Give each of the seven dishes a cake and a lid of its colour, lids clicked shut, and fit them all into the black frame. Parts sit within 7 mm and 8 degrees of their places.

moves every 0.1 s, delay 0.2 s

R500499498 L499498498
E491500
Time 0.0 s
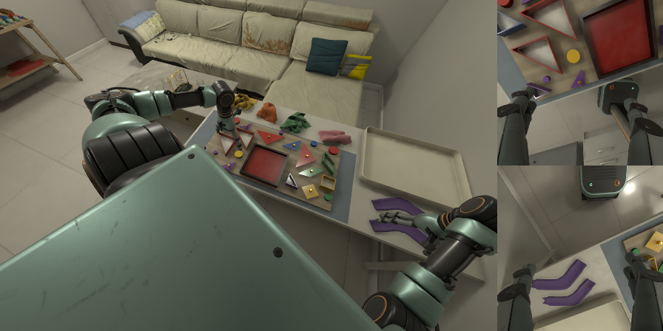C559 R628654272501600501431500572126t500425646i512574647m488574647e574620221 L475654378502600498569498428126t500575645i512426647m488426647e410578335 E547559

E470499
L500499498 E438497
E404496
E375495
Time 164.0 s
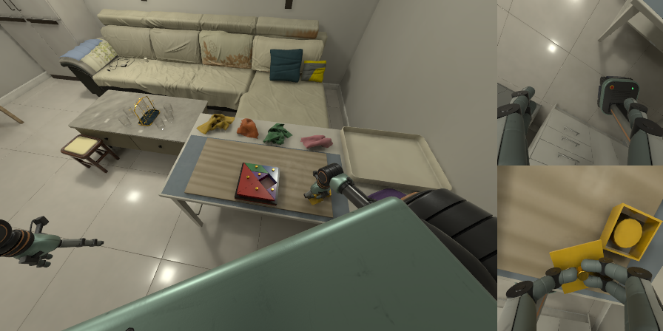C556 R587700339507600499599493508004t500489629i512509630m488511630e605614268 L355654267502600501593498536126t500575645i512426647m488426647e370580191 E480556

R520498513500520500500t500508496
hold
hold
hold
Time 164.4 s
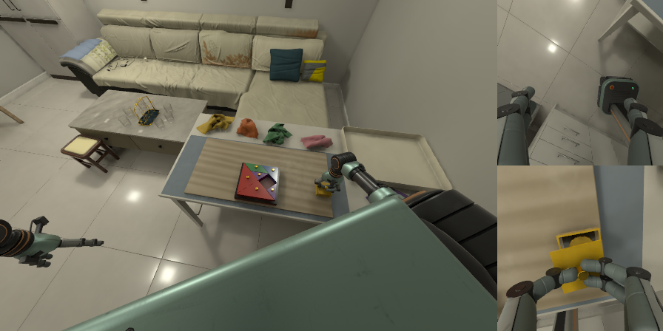C556 R599700346505600496594494468004t500489629i512509631m488511631e605611274 L355654267502600501593498536126t500575645i512426647m488426647e369579190 E480556

R501499499500500500500
hold
hold
R502501504495500503500
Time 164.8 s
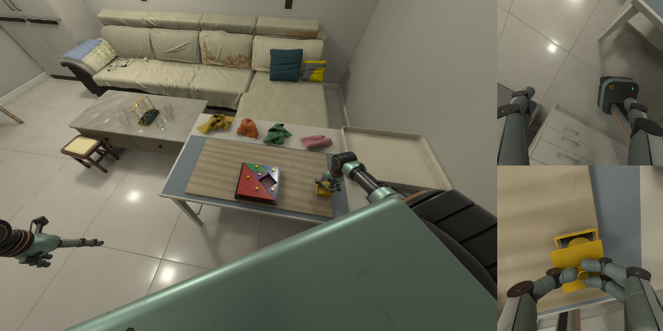C556 R599700347505600496594494467004t500489629i512509631m488511631e605611274 L355654267502600501593498536126t500575645i512426647m488426647e370580190 E480556

R503502507491501506500
R502502508491501507500
R501503504494500504500
R500504501497500502500
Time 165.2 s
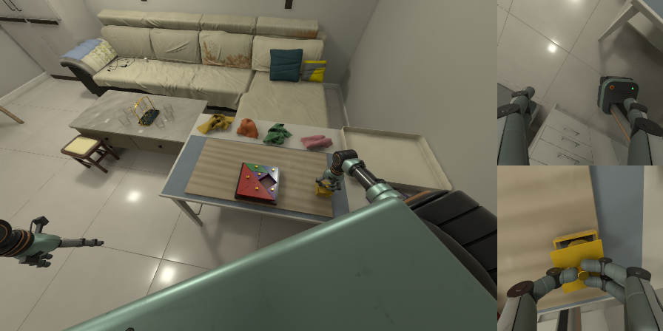C556 R600701348500599488594496467004t500490629i512509631m488511631e601613281 L355654267502600501593498536126t500575645i512426647m488426647e369580190 E480556

R500505499
R502504499
R503502500i500493496m500492496
R504501502501500499500
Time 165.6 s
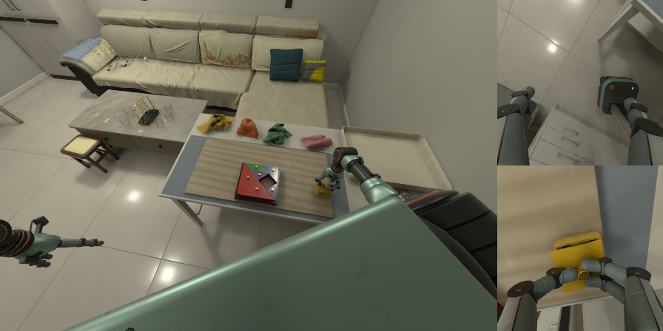C556 R600703349497599484594498467003t500490629i512509631m488511631e598613284 L355654267502600501593498536126t500575645i512426647m488426647e369579190 E480556

R504501503502500497500
R502502502504500494500
R500503499506500492500
R499504498506500493500
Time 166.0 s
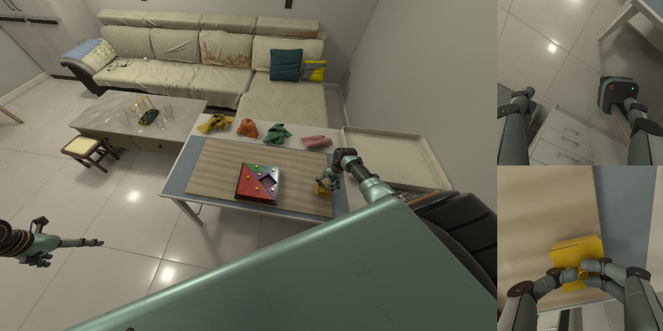C556 R602704350500599486594495467003t500490629i512509631m488511631e597614283 L355654267502600501593498536126t500575645i512426647m488426647e370579190 E480556

R499505498504500495500
R500507499502500497500
R500510499
R500513499
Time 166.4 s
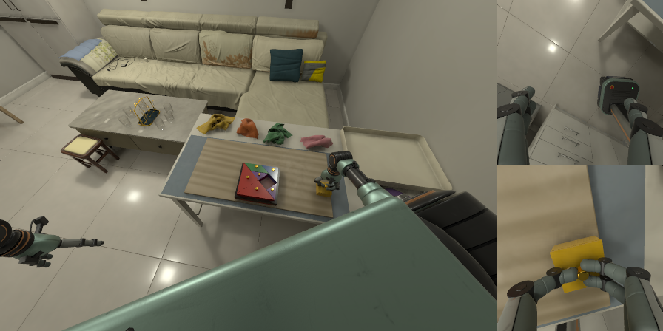C556 R602705350509599493594489467002t500490628i512508630m488511630e597616281 L355654267502600501593498536126t500575645i512426647m488426647e370579190 E480556

R501514499
R501514498
R501512498
R501504498
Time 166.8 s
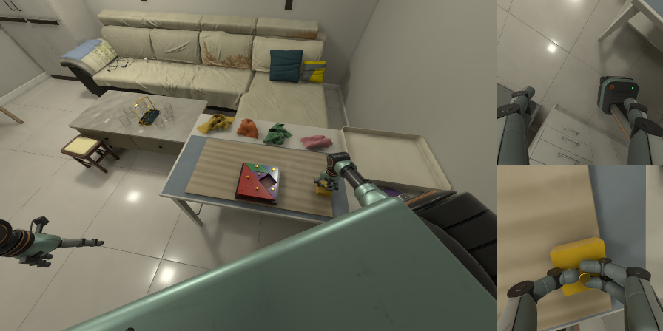C556 R602707352510599494594489467001t500491626i512508628m488511628e596617283 L355655268503600501593497536126t500575645i512426647m488426647e371580192 E480556

R501496497
R501488497
R499480498
R493469499500497500500
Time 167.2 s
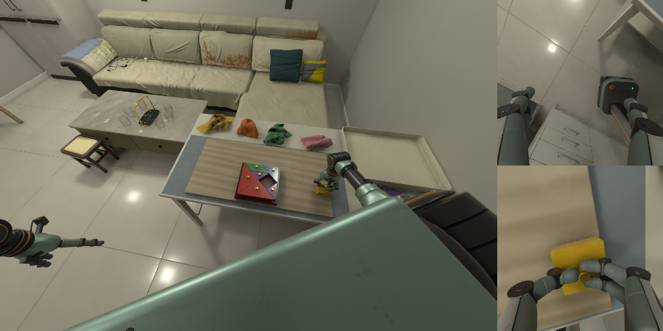C556 R601706350509599493594489467002t500491628i512508630m488511630e598615279 L355654267502600501593498536126t500575645i512426647m488426647e370580190 E480556

R483463499500494500500
R467464501500490500500
R453469503499487500500
R445481505499484500500
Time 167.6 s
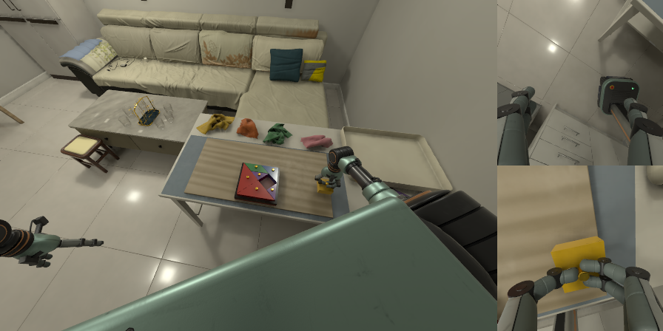C556 R597694350510599494595489472002t500490628i512508630m488511630e602613278 L355654267502600501593498536126t500575645i512426647m488426647e369579190 E480556

R444491506500483500500
R444496505500483500500
R444497504500483500500
R445498505500483500500
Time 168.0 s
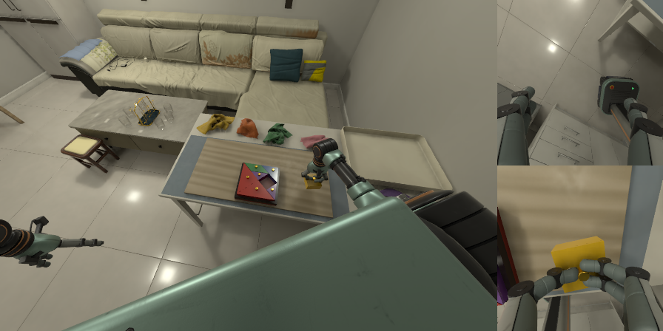C556 R574687352511599496599488494002t500490628i512508630m488510631e588622278 L355654267502600501593498536126t500575645i512426647m488426647e370579190 E480556

R445499505500483501500
R446499505500483501500
R445500504500483500500
R447501503500484500500
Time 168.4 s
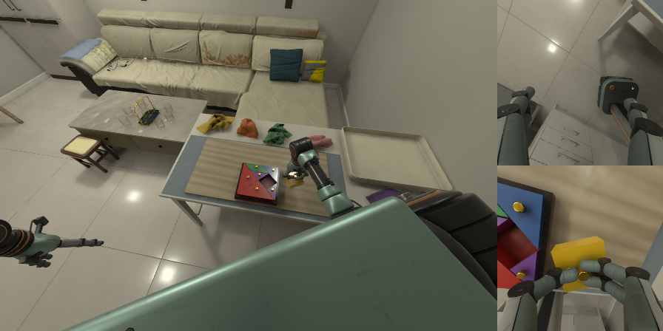C556 R551687355512599498598489519002t500490628i512508630m488510631e567629280 L355654267502600501593498536126t500575645i512426647m488426647e370579190 E480556

R449502503500485500500
R461507503501488500500
R475511502501492500500
R490509501500496500500
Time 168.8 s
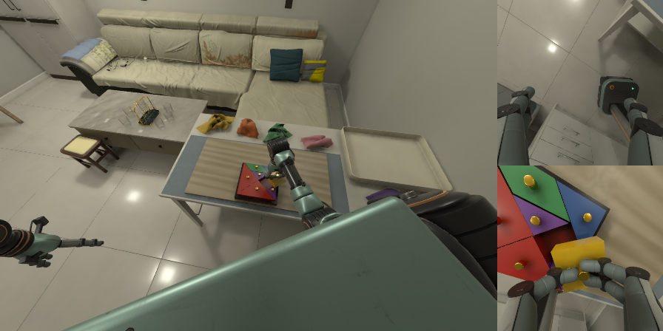C556 R530688357512599501591489540002t500490628i512508630m488510631e548630280 L355654267502600501593498536126t500575645i512426647m488426647e370579190 E480556

hold
hold
hold
hold
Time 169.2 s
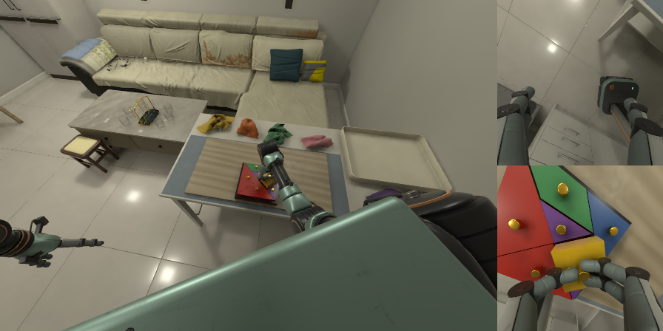C556 R525691358512599501589488545002t500490628i512508630m488510631e545629281 L355654267502600501593498536126t500575645i512426647m488426647e370579190 E480556

hold
R500500499499499501500
R500502499497498501500
R500502500
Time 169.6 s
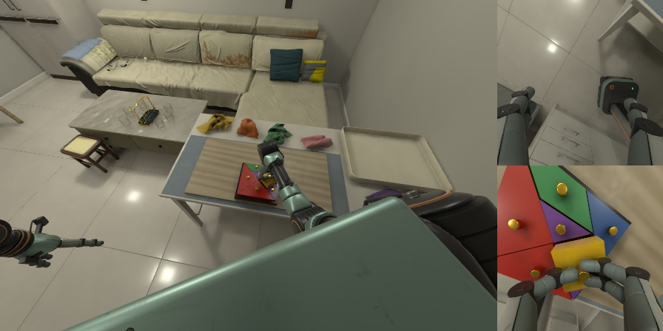C556 R525691358512599501589489545002t500490628i512508630m488510631e545629281 L355654267502600501593498536126t500575645i512426647m488426647e370579190 E480556

R500502500498499500500
R500504499
R500505499
R501506500
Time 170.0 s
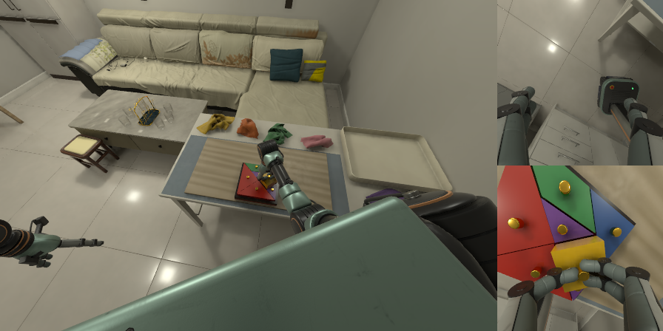C556 R524693358512599498588491547002t500490628i512508630m488510631e545628283 L355654267502600501593498536126t500575645i512426647m488426647e370579190 E480556

R501506500
R501504500
hold
hold
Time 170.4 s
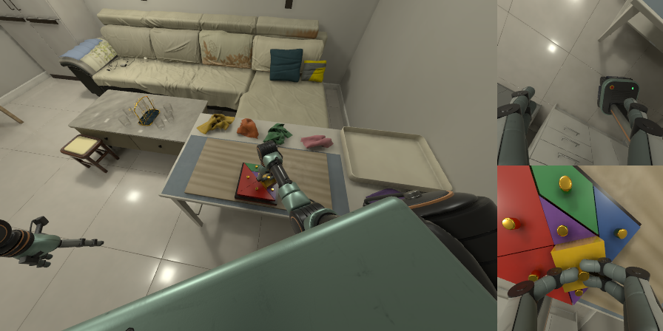C556 R524696358512599498588491547002t500490628i512508630m488510631e545628283 L355654267502600501593498536126t500575645i512426647m488426647e370579190 E480556

Rt500507495i500495498m500492495
hold
R501500499
R501505498500500501500
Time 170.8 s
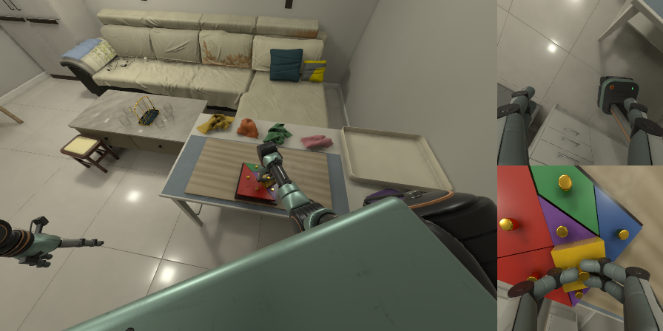C556 R524696358512599498588491547002t500490628i512508630m488510631e544628283 L355654267502600501593498536126t500575645i512426647m488426647e370579190 E480556

R501509498500500502500
R502510498
R501510499
R500510499
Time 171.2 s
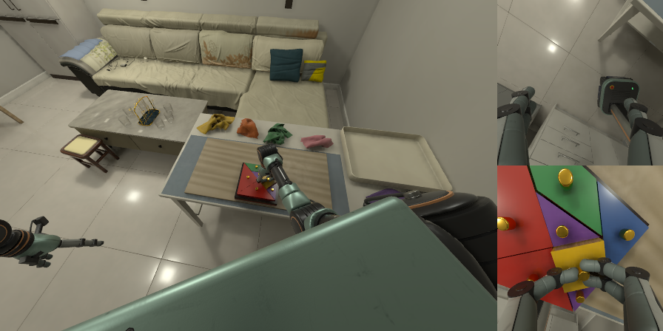C556 R524700357510599498588492547002t500490628i512508630m488510631e545628283 L355654267502600501593498536126t500575645i512426647m488426647e370579190 E480556

R500509500t500505497i500497498m500495497
R501505500t500501499i500499499m500499499
Rt500499501i500501501m500501501
Rt500497501i500503501m500503501
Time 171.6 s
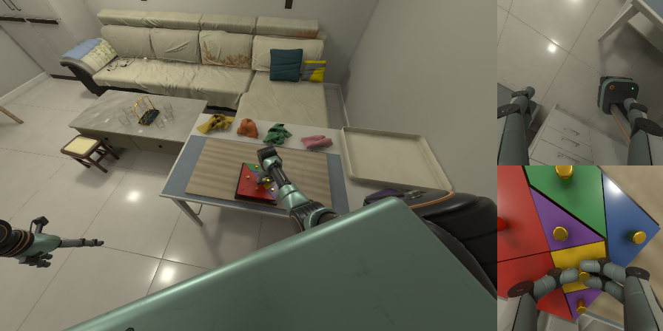C556 R524703358510599498588492547002t500490628i512508630m488511630e545628285 L355654267502600501593497536126t500575645i512426647m488426647e370579191 E480556

R501503500500500500500t500496501i500504501m500504501
Rt500494501i500508501m500506501
R501502499t500491502i500511501m500508501
Rt500490502i500511501m500507500
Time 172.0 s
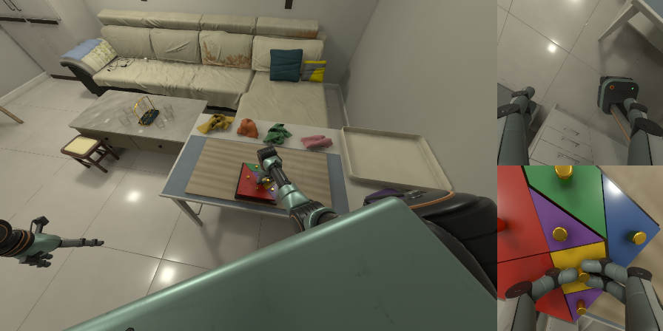C556 R524703358510599499588492547007t500488627i512510630m488514630e544628284 L355654267502600501593497536126t500575645i512426647m488426647e370580190 E480556

Rt500490503i500509501
Ri500506501m500500499
R501500498t500487504i500509500m500503500
R501496498t500485504i500509500m500504500
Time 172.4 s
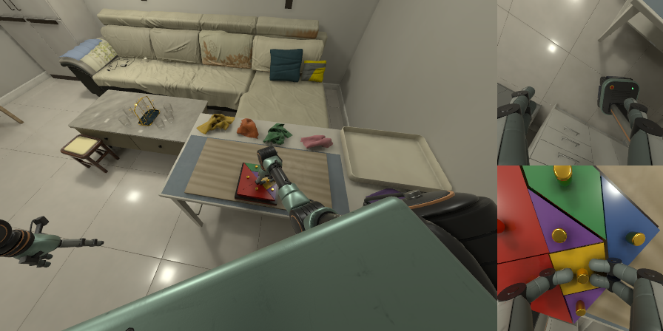C556 R524703358510599499588492547022t500481627i512521630m488520630e545628284 L355654267502600501593498536126t500575645i512426647m488426647e370579190 E480556

R501490498t500486503i500504500
R501484498t500491501i500499500m500502500
R501482498t500503499i500496500
R501489498t500507499
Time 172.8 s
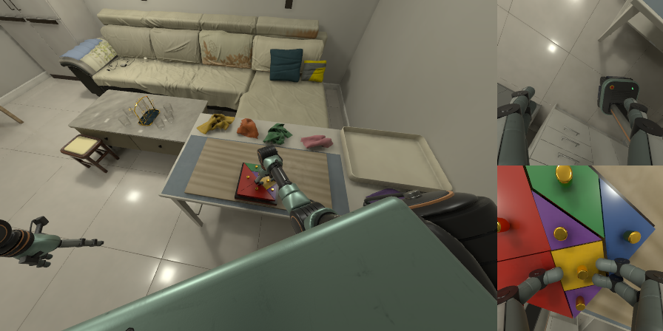C556 R524700358510599498588492547042t500467631i512527630m488524631e545628283 L355654267502600501593498536126t500575645i512426647m488426647e370579190 E480556

Rt500508499
hold
R502499500
R501497500
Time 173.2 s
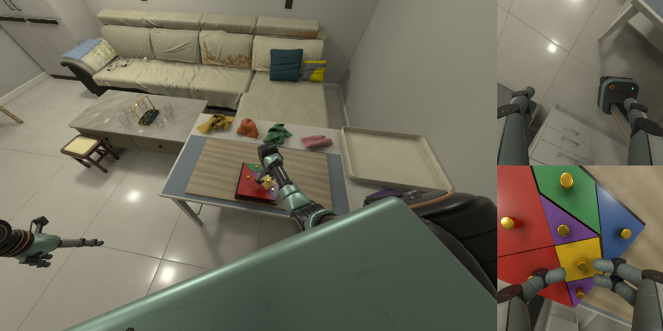C556 R524697358510599498588492547033t500474630i512524630m488524631e545629283 L355654267502600501593498536126t500575645i512426647m488426647e370579190 E480556

R501490499
R501482497t500493500i500507500m500507500
R504473494t500489505i500516510m500516510
R509466487t500484513i500522516m500522516
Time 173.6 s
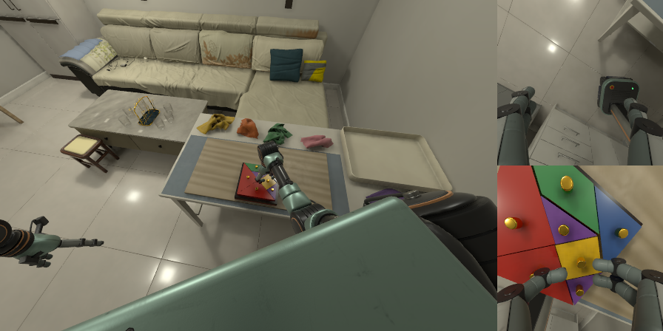C556 R524693357510599498588492547034t500474630i512525630m488525631e545629282 L355654267502600501593498536126t500575645i512426647m488426647e370579190 E480556

R516464475t500473515i500526514m500526514
R522468463t500472510i500527507m500527507
R524477455t500470504i500527502m500527502
R522486455t500480501i500517501m500517501
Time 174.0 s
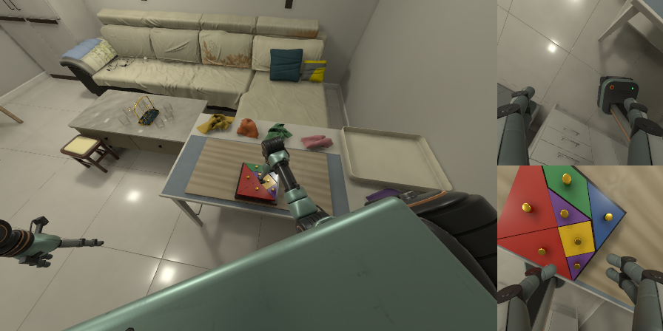C556 R529680348510600499588492547090t500447645i512554646m488554647e551631273 L355654267502600501593497536126t500575645i512426647m488426647e370579190 E480556

R517494465t500487500i500511500m500511500
R511498480i500504500
R506500491t500498500
Rm500501500
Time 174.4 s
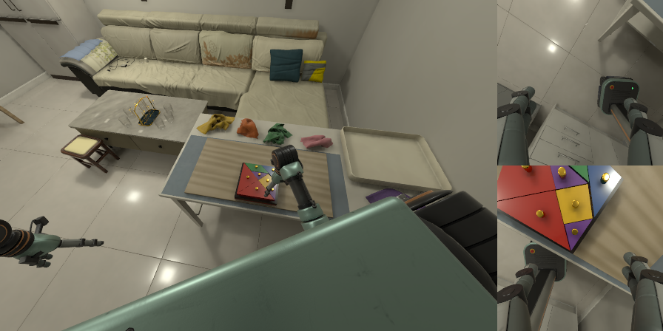C556 R536676335510599499588492547126t500426646i512573647m488573647e559633262 L355654267502600501593498536126t500575645i512426647m488426647e370580191 E480556

hold
hold
hold
hold
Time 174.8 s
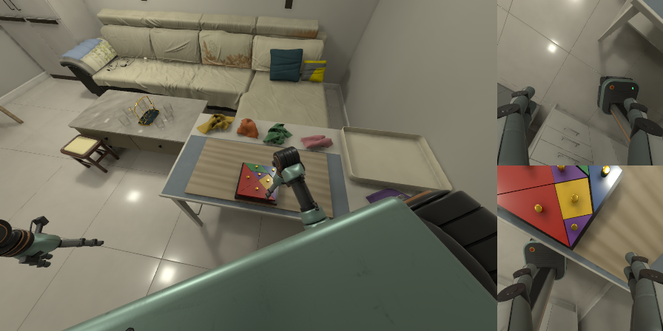C556 R536676333510599498588492547126t500425646i512574647m488574647e559633261 L355654267502600501593498536126t500575645i512426647m488426647e370579190 E480556

hold
hold
hold
hold
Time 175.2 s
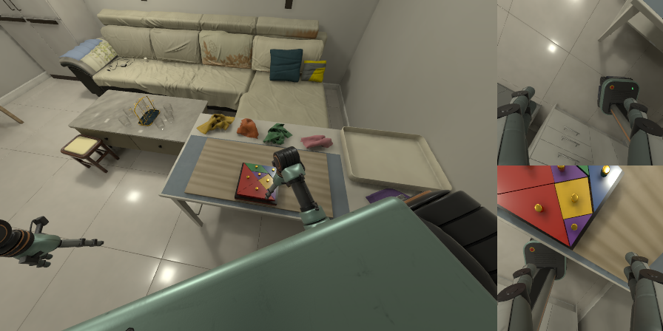C556 R536676334510599498588492547126t500425646i512574647m488574647e559633261 L355654267502600501593498536126t500575645i512426647m488426647e370579190 E480556

hold
hold
hold
hold
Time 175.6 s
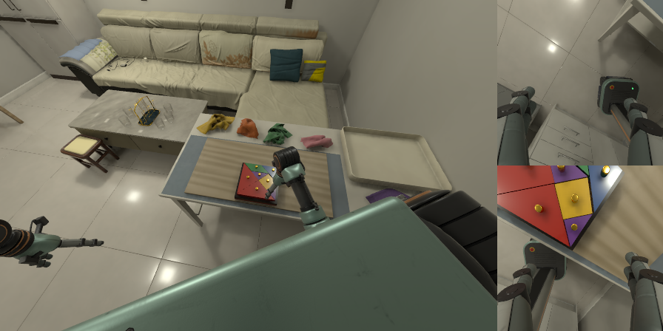C556 R536676334510599498588492547126t500425646i512574647m488574647e559633261 L355654267502600501593498536126t500575645i512426647m488426647e370579190 E480556

hold
hold
hold
hold
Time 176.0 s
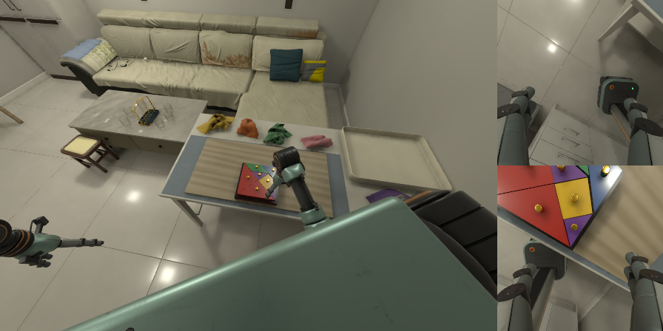C556 R536676334510599498588492547126t500425646i512574647m488574647e559633261 L355654267502600501593498536126t500575645i512426647m488426647e370579190 E480556

done
